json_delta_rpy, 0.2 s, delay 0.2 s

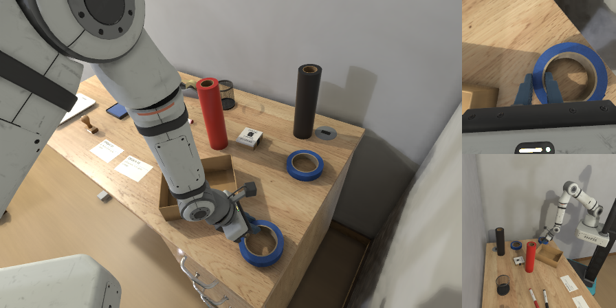R 438 320 761, 50 11 -86, 22 -98 0, 19. Camera 404 -9 1369, 2 70 -71, 98 -14 -11

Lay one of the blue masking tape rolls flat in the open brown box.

{"arm": {"position": {"x": -5.9, "y": 7.4, "z": 30.1}, "grip": 0.00}}
